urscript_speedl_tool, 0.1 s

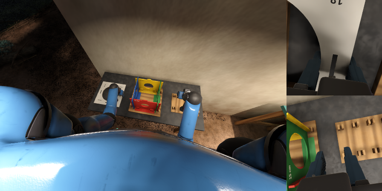R 291 652 338, 9 84 53, 98 1 -18, 36. L -241 914 467, 4 98 17, 98 -1 -18, 46. Base. Camera 1725, 0 89 45, 100 0 0

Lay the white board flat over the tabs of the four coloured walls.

speedl(in_tool([-0.007, 0.009, -0.004, 0.00, 0.00, 0.00]), a=5) # right
rq_move(157) # right
speedl(in_tool([0.030, -0.001, -0.178, 0.00, 0.00, 0.00]), a=5) # left
rq_move(156) # left
set_base([0.000, 0.000, 0.00])
